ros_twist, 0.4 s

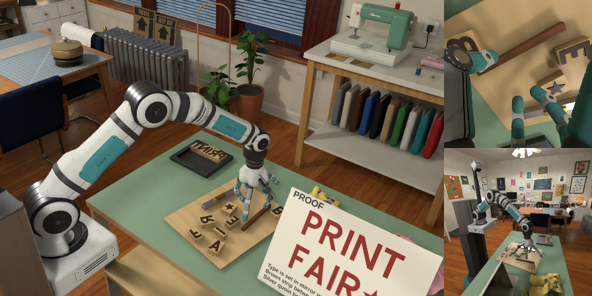R 655 -211 75, 1 0 -100, -9 100 0, 55, tips 0 -53 147, 111 -36 129, 15 21 147, -16 21 147, -111 -36 129. Base. Camera -299 -827 1044, 65 52 -56, 63 -78 1

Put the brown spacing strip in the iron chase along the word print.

twist: {linear: {x: -0.025, y: -0.062, z: -0.018}, angular: {x: 0.00, y: 0.02, z: -0.23}}
gripper: {position: 0.054}
thumb: {thumb_x: 0.000, thumb_y: 0.000, thumb_z: 0.000}
index: {index_x: 0.000, index_y: 0.000, index_z: 0.000}
middle: {middle_x: 0.000, middle_y: 0.000, middle_z: 0.000}
ring: {ring_x: 0.000, ring_y: 0.000, ring_z: 0.000}
little: {little_x: 0.000, little_y: 0.000, little_z: 0.000}
cmd_vel: {linear: {x: 0.000, y: 0.000}, angular: {z: 0.000}}
